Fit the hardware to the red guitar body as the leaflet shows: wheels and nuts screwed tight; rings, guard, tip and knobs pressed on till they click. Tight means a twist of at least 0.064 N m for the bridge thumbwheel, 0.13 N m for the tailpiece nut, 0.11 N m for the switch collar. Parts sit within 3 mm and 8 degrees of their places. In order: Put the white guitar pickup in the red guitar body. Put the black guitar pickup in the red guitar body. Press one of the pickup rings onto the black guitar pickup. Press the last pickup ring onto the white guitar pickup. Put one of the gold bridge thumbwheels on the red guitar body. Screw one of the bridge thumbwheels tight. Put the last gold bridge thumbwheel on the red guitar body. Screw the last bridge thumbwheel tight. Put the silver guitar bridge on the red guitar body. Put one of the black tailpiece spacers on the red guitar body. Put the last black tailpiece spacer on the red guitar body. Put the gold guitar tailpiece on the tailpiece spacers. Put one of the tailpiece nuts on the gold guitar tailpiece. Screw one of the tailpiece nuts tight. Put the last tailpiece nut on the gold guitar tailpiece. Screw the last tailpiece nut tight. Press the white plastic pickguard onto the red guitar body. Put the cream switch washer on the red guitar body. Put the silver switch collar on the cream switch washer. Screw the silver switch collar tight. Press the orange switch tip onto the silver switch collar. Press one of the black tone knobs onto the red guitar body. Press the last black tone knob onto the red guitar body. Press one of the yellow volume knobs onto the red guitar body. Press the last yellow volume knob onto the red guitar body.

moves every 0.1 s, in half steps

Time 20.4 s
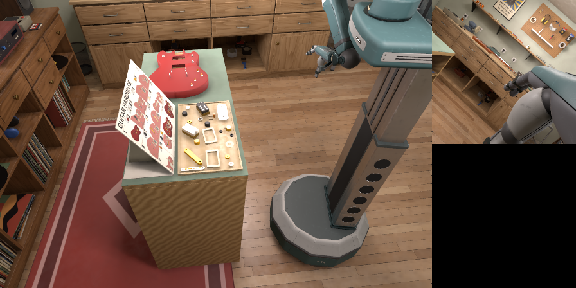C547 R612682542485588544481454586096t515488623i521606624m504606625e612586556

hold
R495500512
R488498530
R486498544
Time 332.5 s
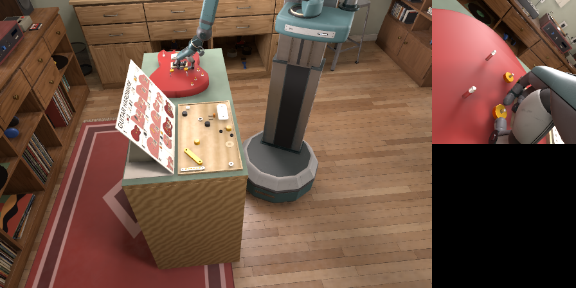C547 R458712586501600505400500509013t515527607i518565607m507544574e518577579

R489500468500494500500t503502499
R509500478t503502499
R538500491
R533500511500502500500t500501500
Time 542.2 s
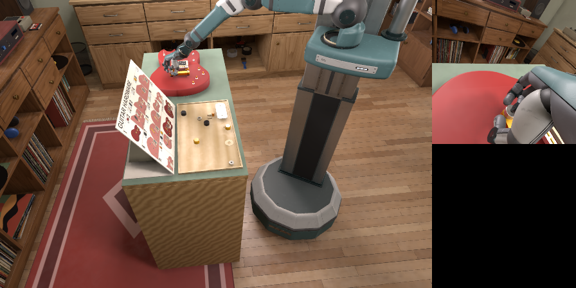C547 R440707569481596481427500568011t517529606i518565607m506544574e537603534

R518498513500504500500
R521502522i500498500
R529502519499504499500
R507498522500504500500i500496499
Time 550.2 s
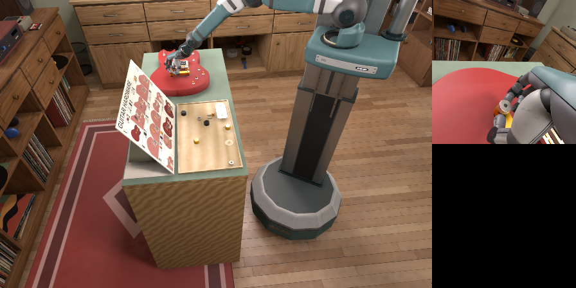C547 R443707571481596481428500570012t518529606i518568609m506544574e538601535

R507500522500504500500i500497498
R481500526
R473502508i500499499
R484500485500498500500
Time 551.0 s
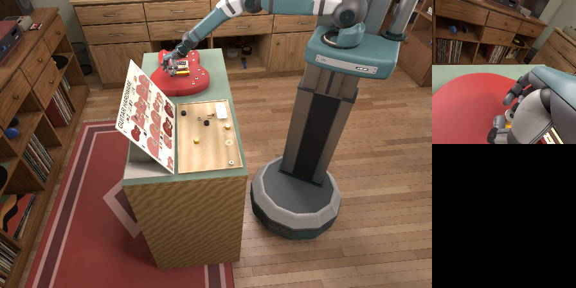C547 R439707569482596480427500569011t517528607i518565608m506544574e537606534

R527498492500500500500
R519500512500502500500
R522502520500504500500
R529502519500504500500t500499500i500498498
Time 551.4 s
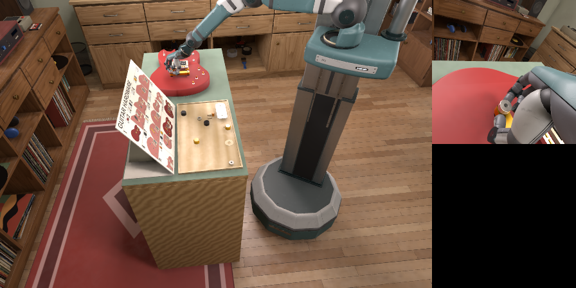C547 R443707571481596481428500570012t517529606i517568609m506544574e538601535

R508498524500504500500i500497498
R481500526
R473500508
R481502485500498500500
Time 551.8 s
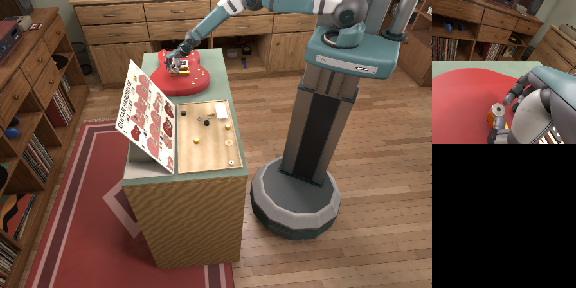C547 R441707573481596481429500570012t517527607i518565607m506544574e538605536

R478496480500496500500t501502499
R474498484500496500500
R495500479
R523502475500498500500t500502500i500500501
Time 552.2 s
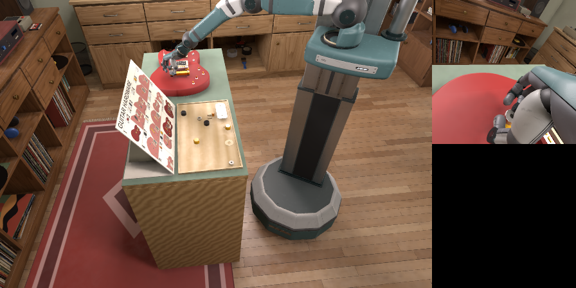C547 R439707569482596480427500569011t518529606i518565607m506544574e537607534

R527498492500500500500t500501500
R519498515500504500500
R521502522t500499500i500499499
R528502517500504500500
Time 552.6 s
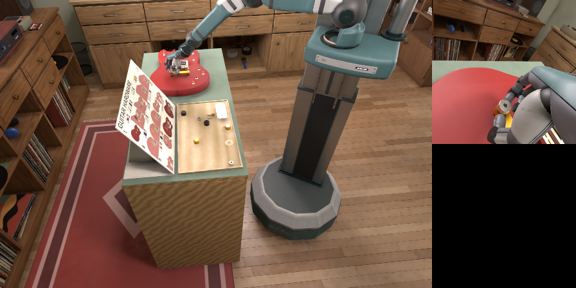C547 R443707571481596481429500570012t518529606i517568609m506544574e538602535

R508498521500504500500i500497498
R481500526
R473500508500500500500
R481502485500496500500i500500501
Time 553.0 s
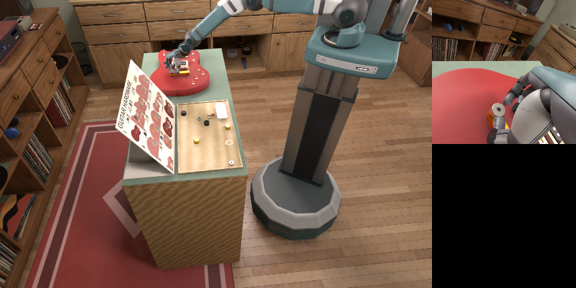C547 R441707573481596481429500571012t517527607i518565607m506544574e538605536

R478496480
R475498485500496500500t501502499
R496500483
R523502475500498500500
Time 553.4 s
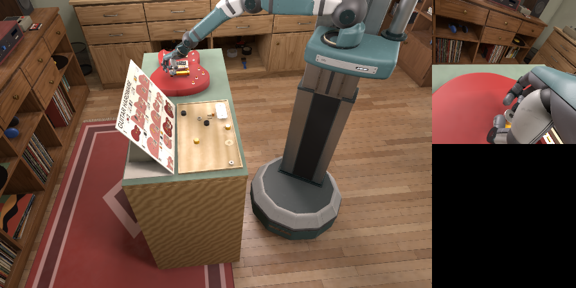C547 R439707570482596480427500569011t518529606i518565608m506544574e537607534

R526498489
R518498513500502500500
R513502531500506500500t499500500i500499499
R517502532
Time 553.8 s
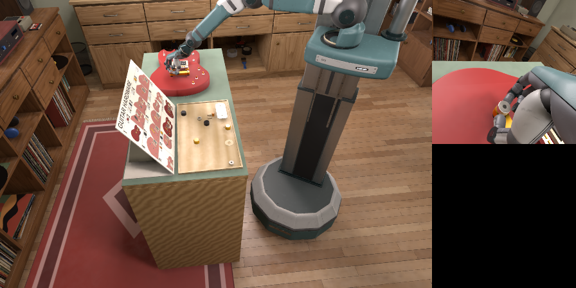C547 R443707572481596481429500570011t518529606i517566608m506544574e538602535

R512498519500504500500i500498499
Ri500499499
R499500499
hold
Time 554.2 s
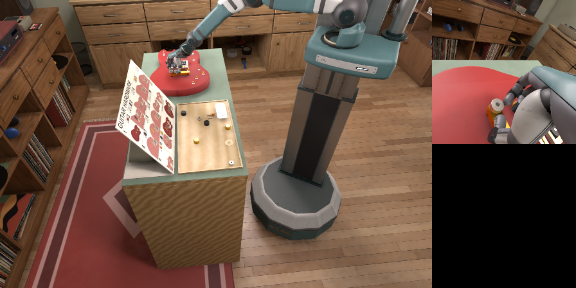C547 R444707573481596481430500571010t517529606i518565607m506544574e538602536

R499500501
R490498507
R483500512
R486500498500498500500
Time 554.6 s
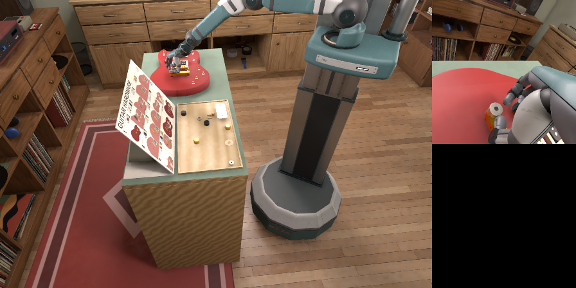C547 R442707575481596481429500571011t516528607i518565607m506544574e538605536

R486498479i500500501
R476498478500496500500t503500500
R472500483500496500500t504500500
R494500480
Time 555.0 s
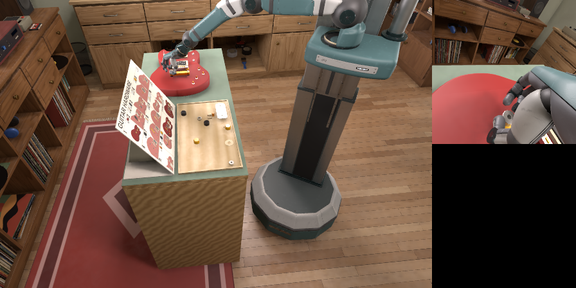C547 R438707570482596480428500569012t518528607i518565608m506544574e538607534

R522500476500498500500
R527498492500500500500t499500500
R519498512500502500500
R521502519500504500500i500499499
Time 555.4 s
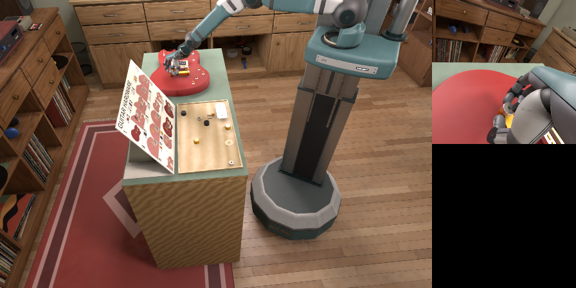C547 R442707570481596481428500569012t518528607i518567609m506544574e538602534

R528502520500504500500
R508500524500504500500i500497498
R481500526i500496498
R473500508i500499500
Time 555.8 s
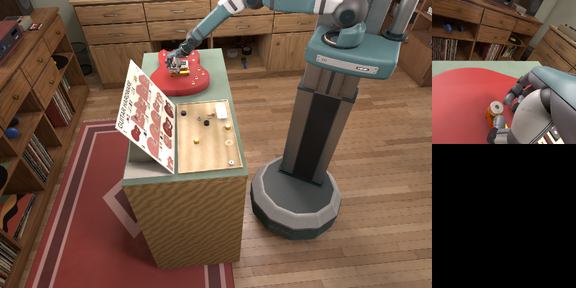C547 R442707574481596481429500571013t517527607i518565607m506544574e538604536

R481500485500498500500
R479498481500496500500t501502499
R474498484500496500500t501502499
R495500479t501502499
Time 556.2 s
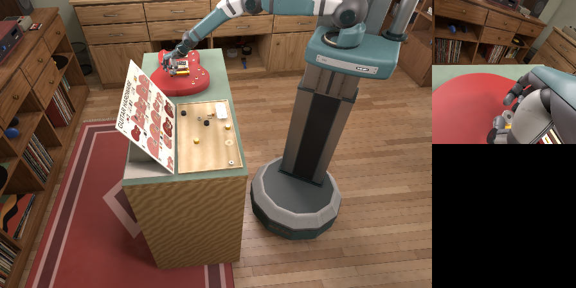C547 R438707571482596480428500569012t518528607i517565608m506544574e538607534

R520500475500498500500t500503499
R528498490501500501500t500501500
R520498513500502500500
R521502522499504499500t500499500
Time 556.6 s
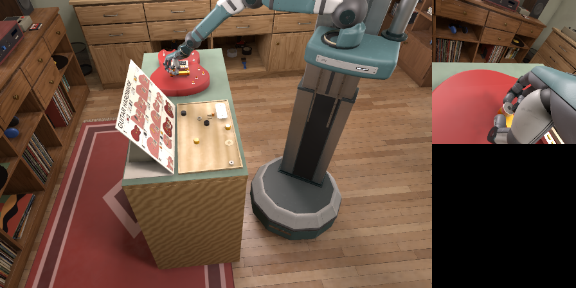C547 R442707570481596481428500569011t518529606i517567609m506544574e538602534

R528502520499504499500
R507498522500504500500i500497498
R481500526
R473502508500500500500
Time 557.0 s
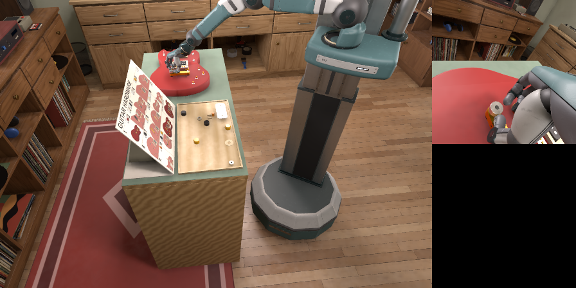C547 R442707574482596481429501571012t518527607i518565607m506544574e538604536

R484502485500498500500i500500501
R478496480500496503500i500500501
R474498484t501502500
R495500479500496500500
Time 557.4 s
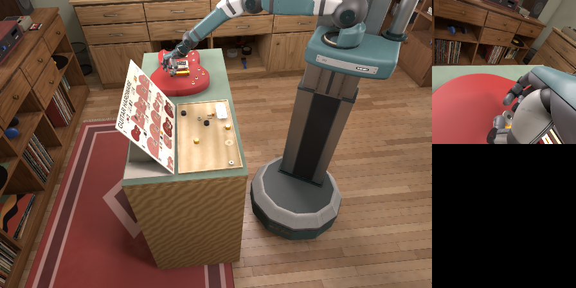C547 R438707571481596480428500569012t518528607i518565608m506544574e538607534

R522500476
R527498492500500500500
R519498512500504500500
R521502519t500499500i500499499
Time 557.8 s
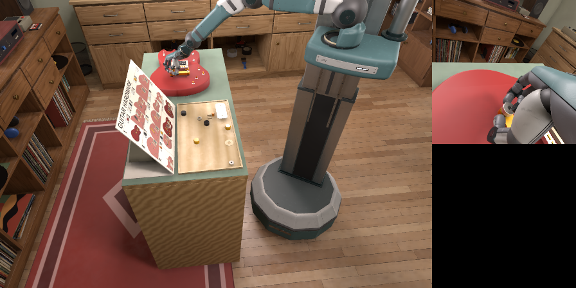C547 R442707570481596481428500569012t518529607i518567609m506544574e538602534

R528502520500504500500
R508500524500504500500i500497498
R483500528i500496498
R473500508i500499500
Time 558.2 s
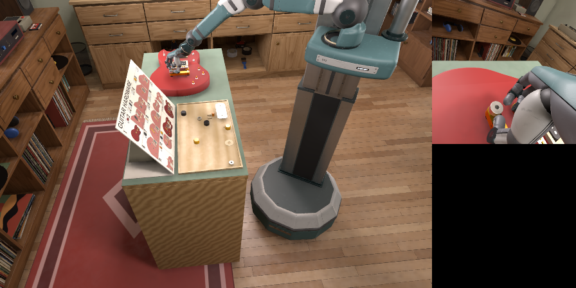C547 R442707575481596481429500571013t518526607i518565607m506544574e538604536

R482500484500498500500
R479498478501496501500t500502499
R475498485500496500500t501502499
R496500480500498500500t500502499
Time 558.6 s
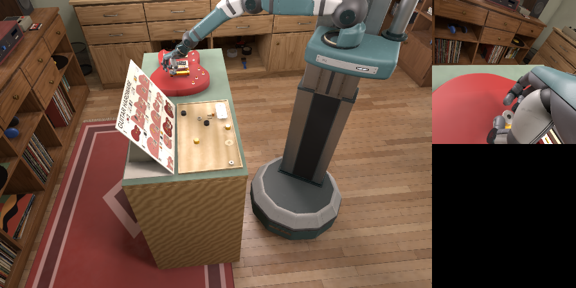C547 R438707571482596480428500569012t518528607i517565608m506544574e538607534

R522500476500498500500
R528498490500500500500
R518498513500504500500
R519502520
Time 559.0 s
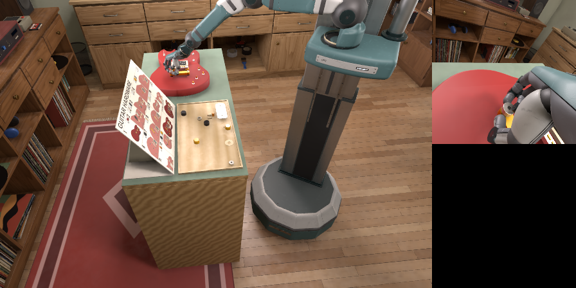C547 R442707570481596481428500570012t517529606i517567609m506544574e538602534

R529502519500504500500
R508498521500504500500
R481500526i500497498
R473502508500500500500i500499499
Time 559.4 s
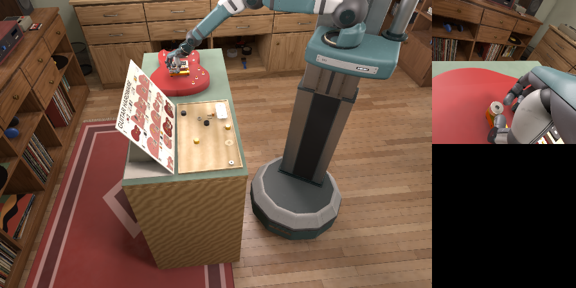C547 R442707574481596481429500571012t517527607i518565607m506544574e538604536

R482502487500496500500
R479496481i500500501
R474498484500496500500
R494500480t501501499
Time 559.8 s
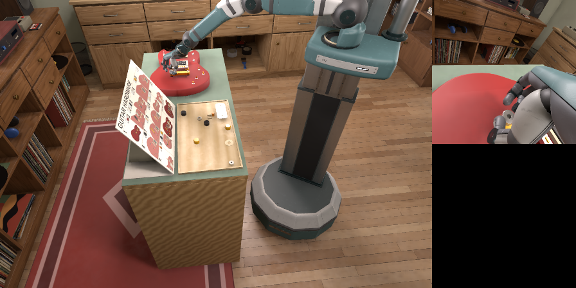C547 R438707570482596480428500569012t517528607i518565608m506544574e538607534

R520500475500498500500
R527498492t501500500
R518498513500504500500
R513502531t500500501i500499499
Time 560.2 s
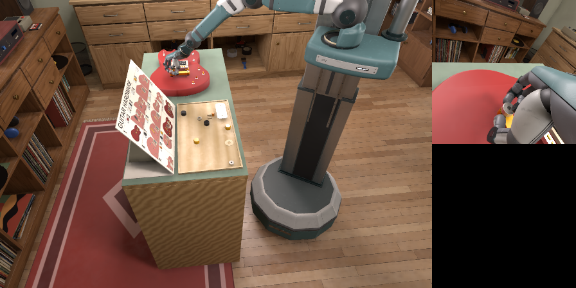C547 R442707570481596481428500570012t518529606i518567609m506544574e538602534

R517502532500506500500
R512498519
hold
R499500499
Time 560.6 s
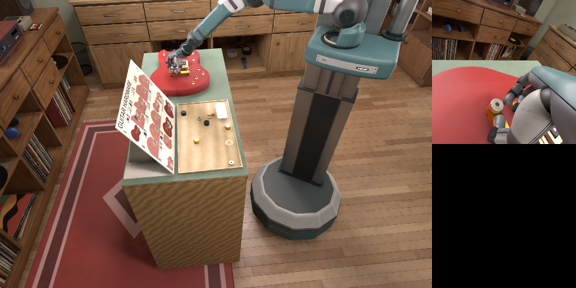C547 R444707573481596481429500571011t518529607i518565608m506544574e538602536

hold
R500500500503496497500
R496498499515476487500
R491500495530452476500
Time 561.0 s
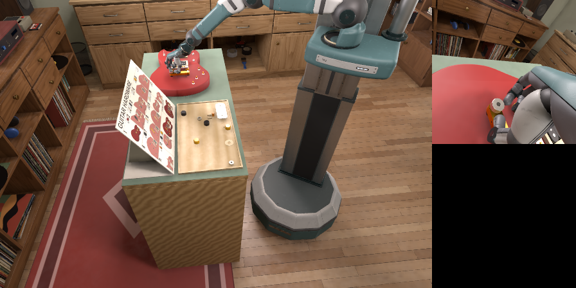C547 R443707574488598486422500563011t518529607i518565608m506544574e538603536

R488500495540436474500
R490500493544432478500
R490498493542438484500
R494500495536448490500
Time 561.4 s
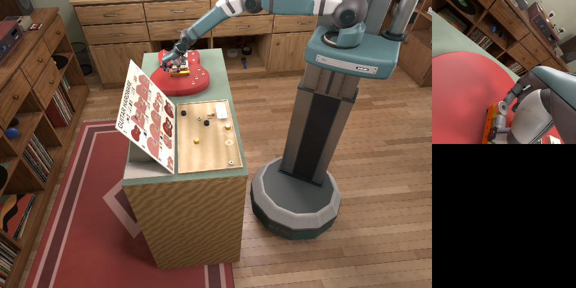C547 R442707573503599514402500522011t518529607i518565608m506544574e537607534

R497502497522470493500
R499500499
hold
R500498497500500500500
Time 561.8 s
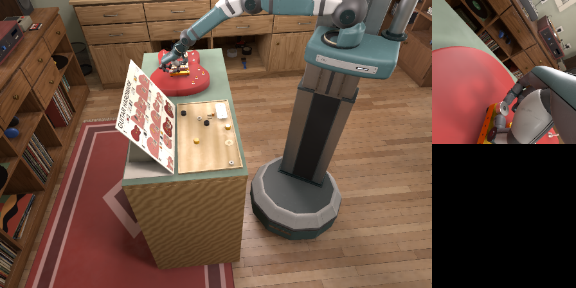C547 R441707574503598521401500513011t518529607i518565608m506544574e537607533

hold
hold
Rt500505500i501495500
hold
Ri500495500
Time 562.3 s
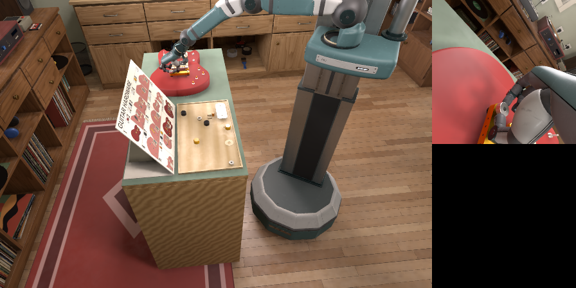C547 R442707573503598521401500513007t518531607i518562608m506544574e537607533

Rt500498499i500499499
Rt501504497i501494497m500500498
Rt501511494i502489494m500500497
R500500500t502516492i503486492m500500497
Rm500500497
